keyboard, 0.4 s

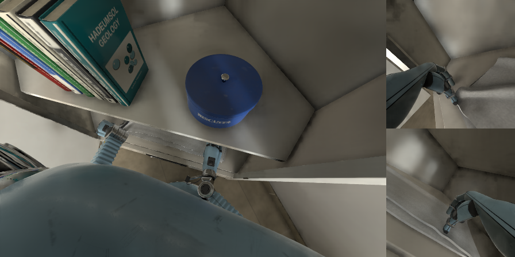R 80 697 165, 0 92 38, 24 -37 90, 39, tips 16 61 127, 24 117 127, 7 117 127, -11 118 122, -27 120 106. L -453 703 273, 6 99 12, 92 -1 -40, 39, tips 16 -62 127, 25 -117 127, 6 -117 127, -11 -118 122, -28 -120 106. Camera 954, 0 93 36, 100 0 0

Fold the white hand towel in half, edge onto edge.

L> d1 r10 e2 j1
